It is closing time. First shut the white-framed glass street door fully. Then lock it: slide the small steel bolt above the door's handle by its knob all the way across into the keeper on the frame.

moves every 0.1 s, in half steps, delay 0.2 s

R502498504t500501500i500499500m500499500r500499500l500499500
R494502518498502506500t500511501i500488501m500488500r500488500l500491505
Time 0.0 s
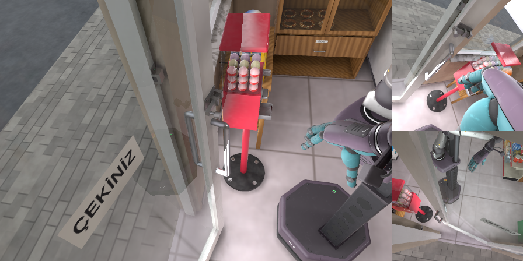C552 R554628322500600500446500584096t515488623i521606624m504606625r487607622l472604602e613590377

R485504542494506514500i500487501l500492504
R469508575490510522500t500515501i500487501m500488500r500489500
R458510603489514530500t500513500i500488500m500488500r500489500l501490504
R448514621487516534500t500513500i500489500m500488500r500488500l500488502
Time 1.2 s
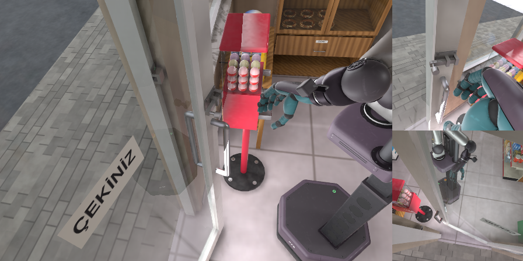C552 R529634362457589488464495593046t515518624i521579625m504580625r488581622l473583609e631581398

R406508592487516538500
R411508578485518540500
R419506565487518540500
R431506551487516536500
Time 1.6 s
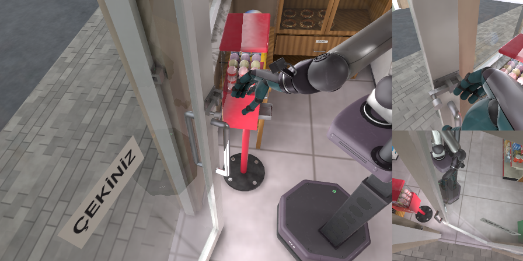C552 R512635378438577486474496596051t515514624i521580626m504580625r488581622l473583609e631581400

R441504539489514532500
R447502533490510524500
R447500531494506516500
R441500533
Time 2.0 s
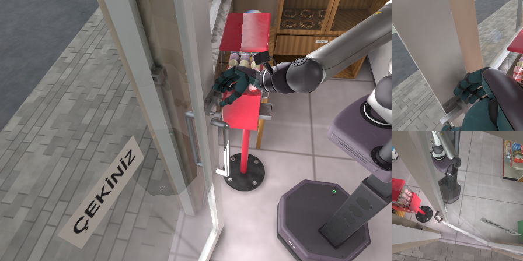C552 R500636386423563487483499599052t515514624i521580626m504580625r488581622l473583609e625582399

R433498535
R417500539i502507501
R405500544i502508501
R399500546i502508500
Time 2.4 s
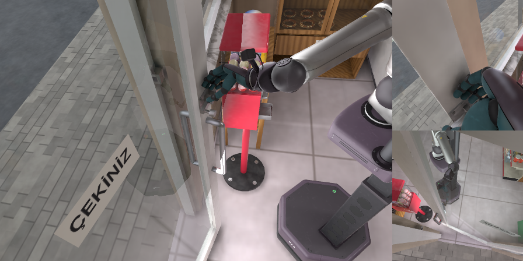C552 R491635391420559488485500599049t515514624i520575625m504580625r488581622l473583609e619584398

R395498546i502507500
R395498544i501506500
R397498542i501505500
R401498538
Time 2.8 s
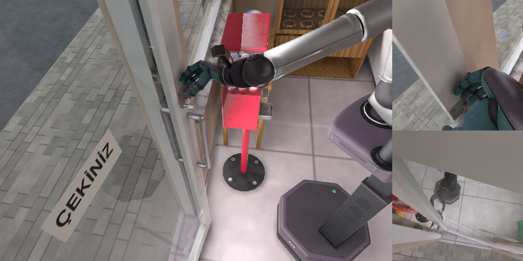C552 R474636397420559488485500599052t515514624i521580625m504580625r488581622l473583609e607589398

R407498532
R416498525
R426498521
R438498517i499499500
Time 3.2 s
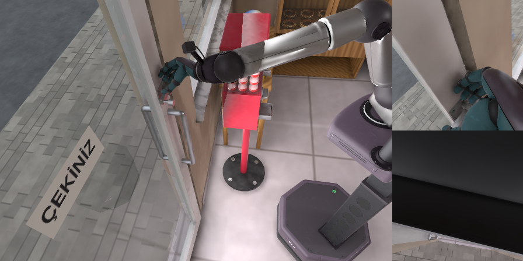C552 R457635403420559488485500599053t515514624i522583625m504580625r488581622l473583609e593597398

R448498513i499497500
R458498511i499496500
R468498509
R480498504
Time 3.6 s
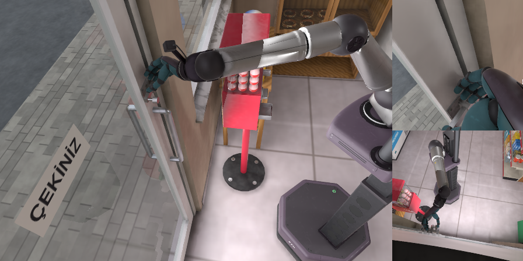C552 R446636405420559487485500599053t515514624i521582625m504580625r488581622l473583609e582605399

hold
Ri502503501
Ri502504501
R494502498i502505501
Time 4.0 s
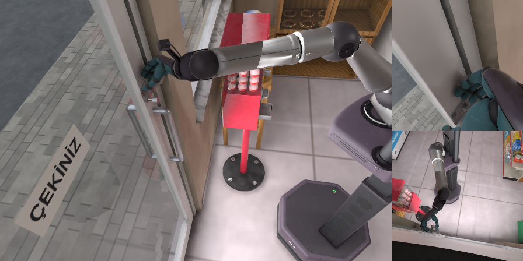C552 R444635407420559488486500599050t515514624i519577624m504580625r488581622l473583609e578610399

Ri503505501
Ri503506501
R496502498
R512502492i504507502
R530506487
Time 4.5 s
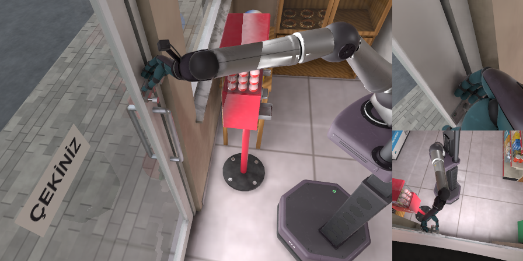C552 R444635406420559489486500599050t515514624i518578625m504580625r488581622l473583609e578610399

R550516479i505506501
R562526473i503502500
R555538469i499497499
R537550467i498496499
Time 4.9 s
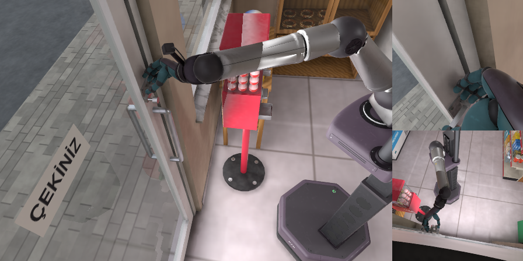C552 R447637404420559488485500599054t515514624i523584626m504580625r488581622l473583609e581606398

R514558478
R498554484
R494542494i499499500
R494528498
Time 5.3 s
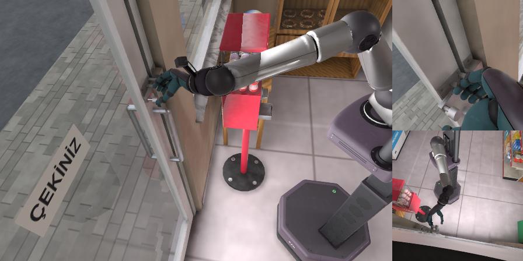C552 R453645400420559487485500599052t515514624i522581625m504580625r488581622l473583609e586602396

R498516500
hold
hold
hold
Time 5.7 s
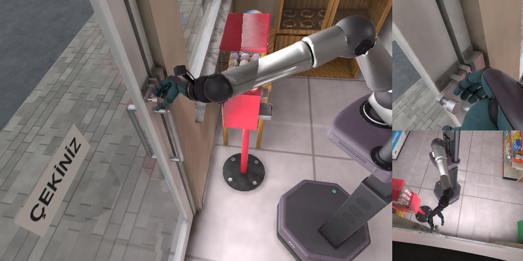C552 R451650399420559487485500599052t515514624i521580625m504580625r488581622l473583609e584604395

hold
hold
R506496498
hold
hold
R506496500
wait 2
R500502508500502500500t500507500i500493500m500493500r500493500l500494500
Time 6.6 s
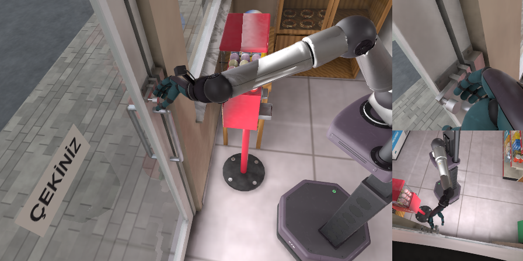C552 R452650399420559487485500599052t515514624i521580625m504580625r488581622l473583609e584604394

R498506512500504500500t500512500i500488500m500488500r500488500l500489500
R498506514i500488500m500488500r500488500l500489500
Rt500511500i500488500m500488500r500487500l500490500
Rt500510500i500490500r500492500l500489500
Rt500509500i500495500m500494500r500494500l500495500
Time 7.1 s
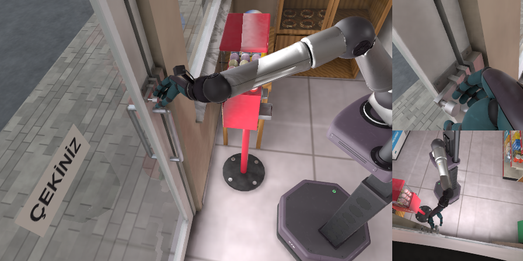C552 R451651401420559489486500599032t515523624i521570625m504570626r488571622l472574610e584605395

R504498506t500503499i500498499m500499499r500494500l500493500
R506500514t501510497i500494498m500498499
R508500526t502518493i500490496m500497498
R511498534t502522492i500490496m500496498
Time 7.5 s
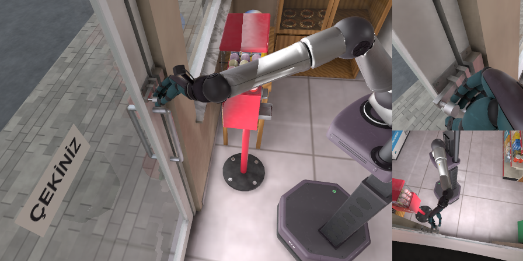C552 R451651401420559489486500599020t515528625i521564626m504562625r488561622l472565610e583605395

R513498540t502523493i499488497m500495499r500498500l500497500
R513496540t502521493
R511496536
R509498530i499486495
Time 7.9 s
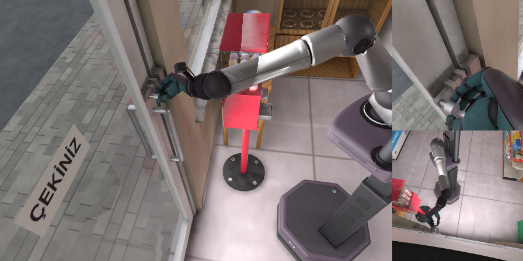C552 R452651405420559489486500599016t515530624i521564625m504558623r488558622l472561610e584604396

R506498524
R506498518
R506498516i500488496m500499499
R506498514
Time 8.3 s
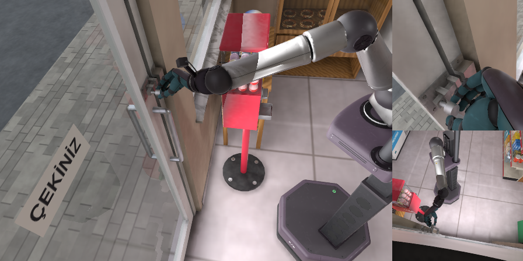C552 R453651409420559489486500599016t515528624i520562625m504557624r488556622l472558610e585603398

hold
Ri499490497
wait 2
R504498508t501512497i500495498
R504498504t501500500i501500500
R504496502t500498500i500502500m500502500r500502500l500502500
R508494500t500497499i500505500m500505500r500505500l500505500
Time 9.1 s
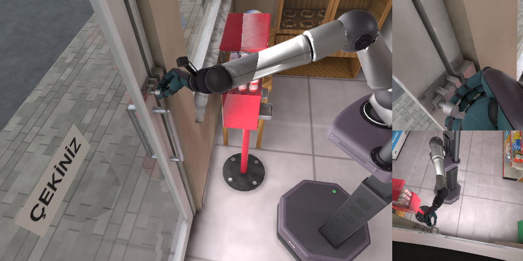C552 R453651410420559488486500599017t515527625i521561625m504556623r488556622l472558610e586602398

R514490496t499493499i500511500m500513501r500516500l500515500
R526484490t500481499i500522501m500523502r500523500l499522501
R542472483t500471499i500531501m500528503r500529501l499531497
R560464477t500471499i500533499m500532502r500536499l500528494
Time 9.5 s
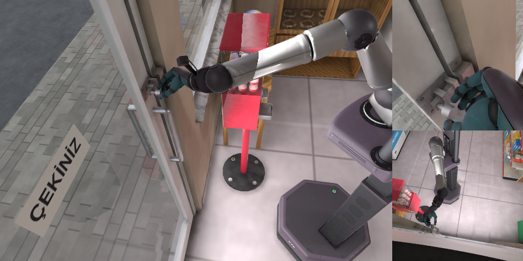C552 R453651410420559489487500599027t515522624i521566625m504562623r487562622l472564610e586602398

R579452471t500481498m500526500r500525500l500521492e566452499
R595446464m500518499r500516498l501512495e580446501
R605442460r500505499
R609442458
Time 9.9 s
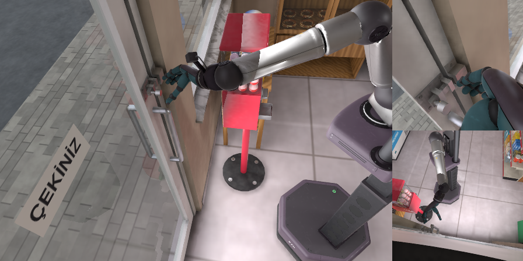C552 R461646407420559489486500599096t515490623i521603625m504598626r487602622l471599605e593596397

R603448460l500501500
R593456462
R573466471
R554476477
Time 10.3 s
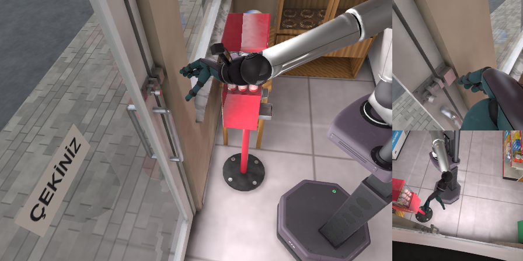C552 R478637401420558489486500599096t515488623i521605624m504606625r487607622l472604602e609588398

R534486487
hold
R508496498
hold
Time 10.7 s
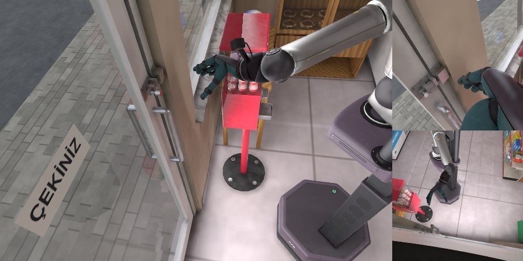C552 R488633397420559489487500599096t515488622i521605624m504606625r487607622l472603603e617584398

hold
hold
hold
hold
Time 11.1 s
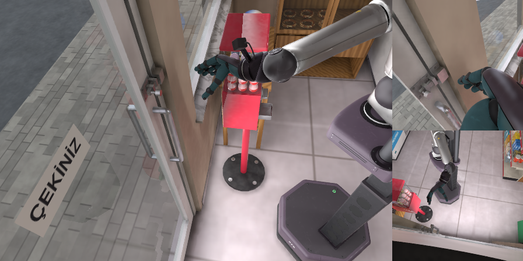C552 R488632397420559489486500599096t515488622i521605624m504606625r487607622l472603603e618584398

hold
hold
hold
hold
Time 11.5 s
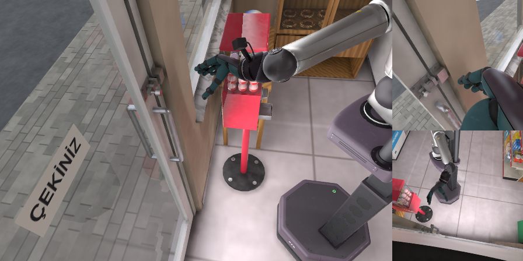C552 R488632397420559489486500599096t515488622i521605624m504606625r487607622l472603603e618584398

done
